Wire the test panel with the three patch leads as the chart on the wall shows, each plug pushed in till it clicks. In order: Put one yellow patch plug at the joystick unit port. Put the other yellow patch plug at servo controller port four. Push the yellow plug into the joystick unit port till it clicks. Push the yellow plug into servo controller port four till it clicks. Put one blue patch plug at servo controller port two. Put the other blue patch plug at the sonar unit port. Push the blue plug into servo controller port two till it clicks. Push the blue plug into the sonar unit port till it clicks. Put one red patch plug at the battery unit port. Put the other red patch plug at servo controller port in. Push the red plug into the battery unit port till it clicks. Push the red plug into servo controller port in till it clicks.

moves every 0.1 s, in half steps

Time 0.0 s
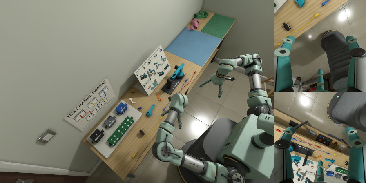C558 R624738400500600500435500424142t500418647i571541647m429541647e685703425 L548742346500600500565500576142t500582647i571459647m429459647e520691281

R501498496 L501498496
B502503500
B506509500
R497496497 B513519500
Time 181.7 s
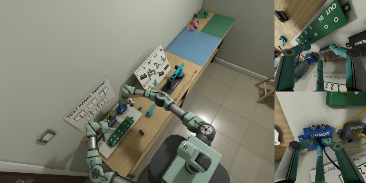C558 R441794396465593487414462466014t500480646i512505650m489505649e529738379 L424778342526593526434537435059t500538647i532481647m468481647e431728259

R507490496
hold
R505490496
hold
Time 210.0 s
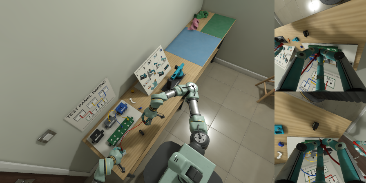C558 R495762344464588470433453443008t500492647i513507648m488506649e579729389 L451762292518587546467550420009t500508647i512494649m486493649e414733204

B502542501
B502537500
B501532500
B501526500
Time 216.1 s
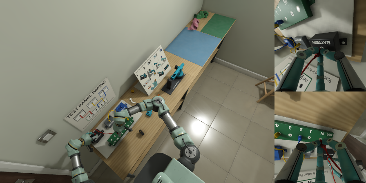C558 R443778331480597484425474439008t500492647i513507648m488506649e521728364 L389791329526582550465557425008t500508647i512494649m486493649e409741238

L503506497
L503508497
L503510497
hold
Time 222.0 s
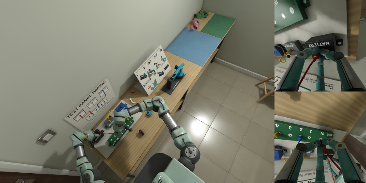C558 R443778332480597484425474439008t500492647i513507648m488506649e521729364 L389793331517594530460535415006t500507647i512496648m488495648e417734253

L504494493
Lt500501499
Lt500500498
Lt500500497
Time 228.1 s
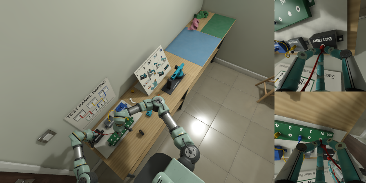C558 R443778332480597484425474439008t500492647i513507648m488506649e521728364 L390787331515594532461535415011t500522647i508497647m491496646e414731249

L501506496i499499500m502499501
L501510496i498499500m504499501
L501514496i497499500m505499501
L503518495m507501499
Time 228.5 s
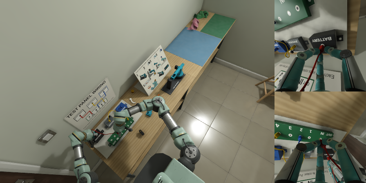C558 R443777331480597484425474439008t500492647i513507648m488506649e521728364 L389787331515593533461536415012t500522647i508494647m491494648e414732249

L502520493i496502499m508503497
L502522493i495505498m509506494
L503520495
L500522494i498503498m500503497
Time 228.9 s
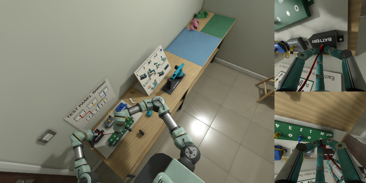C558 R443778332480597484425474439008t500492647i513507648m488506649e521728364 L390788331515593533461536415012t500522647i508495647m492494648e414732249

L500522494i497504498m501504497
Li496505498m502506496
Li495506498m504508495
L498520492i495507499m507509496
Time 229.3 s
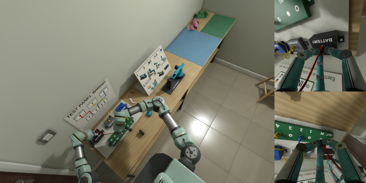C558 R443777332480597484425474439008t500492647i513507648m488506649e521729364 L390789332515593533461537416012t500522647i507495646m491495646e414733250

Li495508499m509509496
hold
L495524491
L495528491
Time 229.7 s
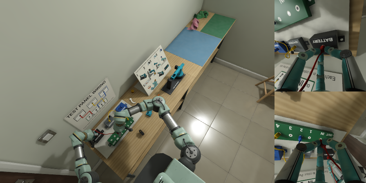C558 R444777332480597484425474439008t500492647i513507648m488506649e521729364 L390788332515593534461537416010t500522647i507497647m491497647e414733250

L495532489
L495534489
hold
Li500499499m504499499
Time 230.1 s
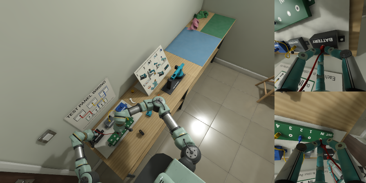C558 R444777331479597484425474439008t500492647i513507648m488506649e521729364 L390788332515593534461537416010t500522647i507496647m491496647e415733250

Lm505499498
Lm507499497
Li497504499m507503497
L500528494i495508499m507507497
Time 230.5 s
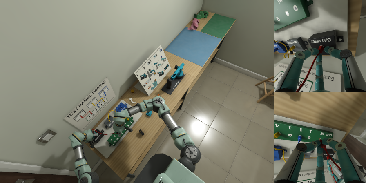C558 R443777331480597484425474439008t500492647i513507648m488506649e521729364 L389789331515593534461537416014t500522647i509492646m493492647e414733250

L500522494i496510500m506511497
L500514494
L500508494
L500504492
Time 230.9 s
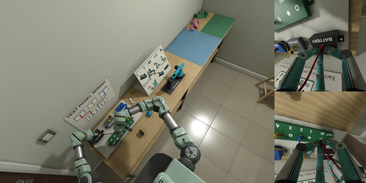C558 R443778332480597484425474439008t500492647i513507648m488506649e521729364 L390788332515593533461536416011t500522647i508496648m492496648e414732250

L499504490
L499504490i497500498m501499498
Li496499497m501498498
Li497498497m501497498
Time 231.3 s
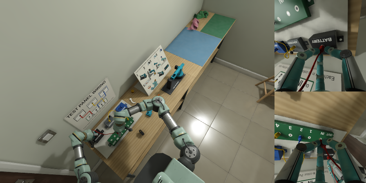C558 R443778332480597484425474439008t500492647i513507648m488506649e521728364 L389788331515593533461536415013t500522647i508494647m491494647e414732249

Li495501496m503500497
Lt500497500i509497500m491497500
Lt500499500i512496500m488496500
Li513496500m489496500
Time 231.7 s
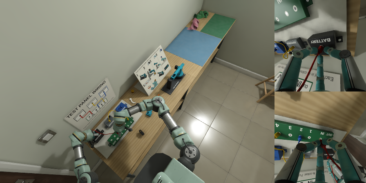C558 R443778332480597484425474439008t500492647i513507648m488506649e521728364 L389789331515594532461535415023t500520647i516491646m483491646e414732249

Li506498500m496498500
Li500500501
L503502495m501500500
L503508495
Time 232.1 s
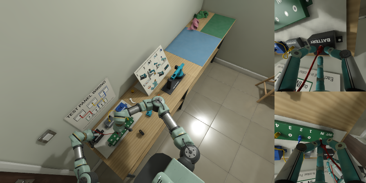C558 R443778332480597484425474439008t500492647i513507648m488506649e521728364 L389789331514594532461535415027t500521647i519490647m481489646e414732249

L503516495
L503516497
hold
hold
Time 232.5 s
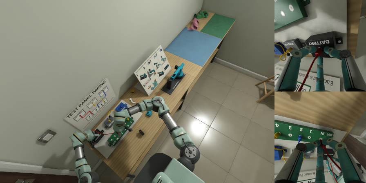C558 R443778332480597484425474439008t500492647i513507648m488506649e521728364 L389792331515594532461535415026t500521647i518490647m481489646e414734249

L505498494
hold
hold
Li492504500m508505501
Li492504501
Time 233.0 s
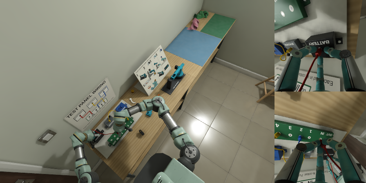C558 R443778332480597484425474439008t500492647i513507648m488506649e521728364 L389792331514594532461535415024t500520647i517491647m483490647e414734249

Li491505500m508504501
Li490505499m507504499
Li488505497m509505498
Li488505496m512506496
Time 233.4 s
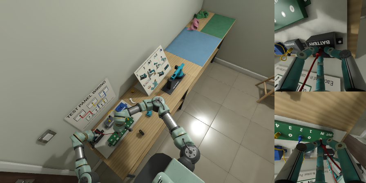C558 R443778332480597484425474439008t500492647i513507648m488506649e521728364 L389792331515593532461536415016t500521647i513494650m488494649e414734249

Lm514506493
Lm518507490
Lm518506490
Lm519505490
hold
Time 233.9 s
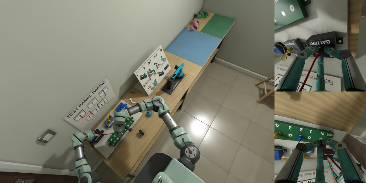C558 R443778332480597484425474439008t500492647i513507648m488506649e521728364 L389792331515593532461536415015t500521647i514495650m490495648e414734249

hold
L503498495
L503494495
L503490495
L503488495
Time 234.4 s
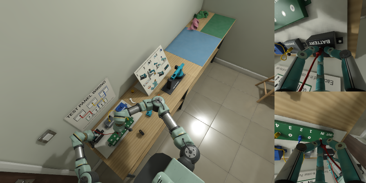C558 R443778332480597484425474439008t500492647i513507648m488506649e521728364 L389792331515594532461535415015t500521647i514495651m491496648e414734249

hold
hold
hold
hold
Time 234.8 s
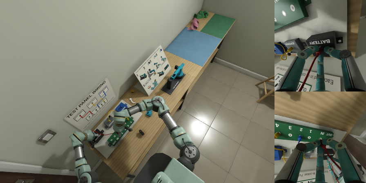C558 R443778332480597484425474439008t500492647i513507648m488506649e521728364 L389791331515594532461535415015t500521647i515496651m491496648e414733249

Ri492496497m507497496
Ri486493494m510495494
hold
Ri487497494m510498495
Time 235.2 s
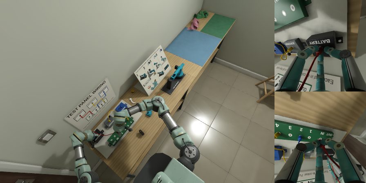C558 R443778332480597484425474439006t500491647i511503648m487503648e521728364 L389791331515594532461535415015t500521647i516496651m492496648e414733249

Rt500501499i488499495m511500495
hold
Rt500502498
hold
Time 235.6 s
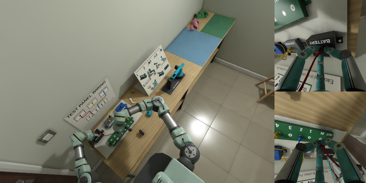C558 R443778332480597484425474439006t500492646i511504647m487504648e521728364 L389791331515594532461535415015t500521647i516496651m492497648e414733249

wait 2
R499498498499502502500 Li493501497m501500499
R498500499497504505500 L502492493i499500500m500500501
R495504497498508507500 L500488487t500502500i501499500m499499500
R493506498497510509500 L499484482t500503500i503498500m499498499
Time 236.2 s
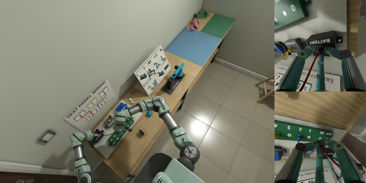C558 R443778332478596483424472441006t500493645i511504647m487504648e522730364 L389791331515594532461535415017t500521647i516496651m489496649e414733249

R491506497497510511500 L494480473t500505500i503498499m498498499
R491506498495510512500 L493476469t500507500i507494498m491494499
R493506496495510512500 L492476467t500514500i513489497m483489499
R493508498495510512500 L496480468t500518500i516487497m480487499
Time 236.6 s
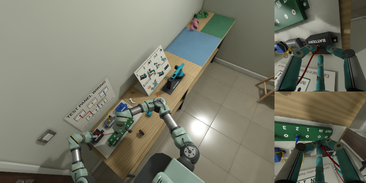C558 R441779332470594483423466446006t500493645i511504647m487504648e524734365 L387787327514594532461535415029t500528647i521492649m484492647e410732243

R491508497495510512500 L499480461t500512499i511491498
R491506498497512511500 L503476453500502500500t500503500i505495499
R491506498497512511500 L507472448500506500500t500496500m497498500
R491506497497510511500 L513474446502510499500
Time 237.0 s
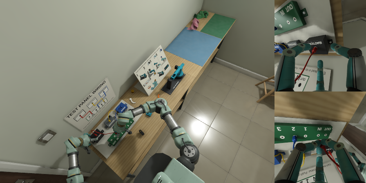C558 R438781331462591483422459453006t500493645i511504647m487504648e526738365 L387783319514594532460535415061t500540647i533481647m467481647e406731234

R491508497495510512500 L520478448502514499500
R493508496495510510500 L527482452501520498500
R493508498495512510500 L532484455499524498500
R491506498495510512500 L535484456499526498500
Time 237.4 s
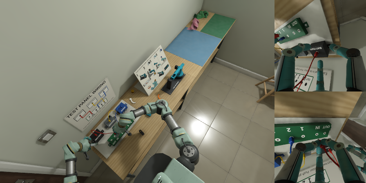C558 R436783331455588483422452460006t500493645i511504647m487504648e528743365 L391780310518593531451536421060t500538647i533481647m467481647e402730225

R493508498495510512500 L537484455500524500500
R491506498497510511500 L539484457502524499500
R491510497497510511500 L543488464502524499500
R489512497497510511500 L549494468499526498500
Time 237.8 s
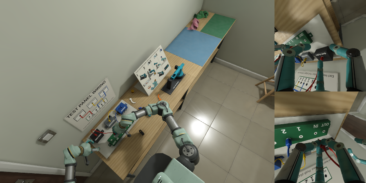C558 R434785331448584484423446466006t500493645i511504647m487504648e530747364 L397778303523593529440537429060t500538647i533481647m467481647e400729217

R489520497 L553498474499524498500
R490522501499504504500 L553500475499524498500
R492524500 L553498475500524500500
R491524498 L551498474500522500500
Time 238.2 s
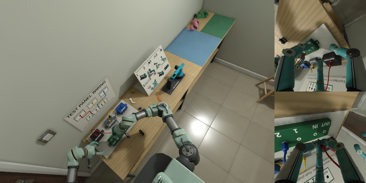C558 R432789331445582485424443469006t500493645i511504647m487504648e530751363 L407778299527593525430537439060t500538647i533481647m467481647e399730214

R493520498 L544498480500518500500
R496514499 L535498485500514500500
L520498492
hold
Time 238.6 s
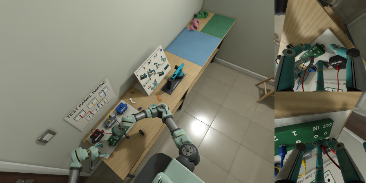C558 R431792331445582485424443469006t500493645i511504647m487504648e530753362 L413778296529593522424537446060t500538647i533481647m467481647e399730212

R501498498 L503498497499502498500
hold
hold
hold
hold
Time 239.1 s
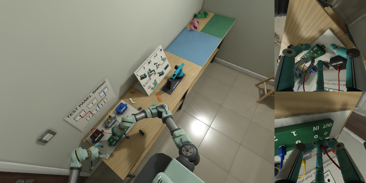C558 R430792331445582485424443469006t500493645i511504647m487504648e530754362 L413778295530593522424537447060t500538647i533481647m467481647e399730212

hold
R502496499 L502498501
L501498504
hold
R502496499
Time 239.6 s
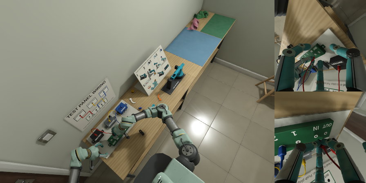C558 R430792331445582485424443469006t500493645i511504647m487504648e529753362 L413778296530593522424537447060t500538647i533481647m467481647e399730213

hold
R502496499
hold
R502500499
R504506501
R504512501e502502499
R504512501
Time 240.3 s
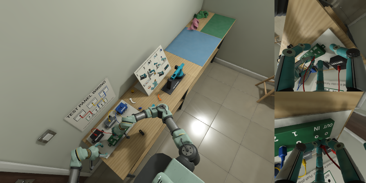C558 R431793332445582485424443469006t500493645i511504647m487504648e530754362 L413778296530593522424537447060t500538647i533481647m467481647e399730213

R504508499
hold
hold
R502498499
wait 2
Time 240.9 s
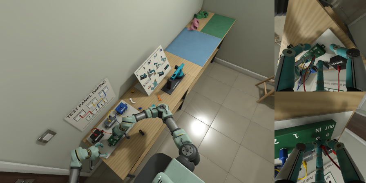C558 R431795332445582485424443469006t500493645i511504647m487504648e530754362 L413778296530593522424537447060t500538647i533481647m467481647e399730213

hold
R503500497
R503504497
R503506497
R501506498
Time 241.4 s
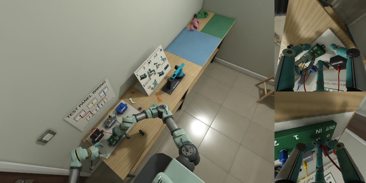C558 R431796331445582485424443469006t500493645i511504647m487504648e531755362 L413778296530593522424537447060t500538647i533481647m467481647e399730213

R502506499
R502508499
R502510499
hold
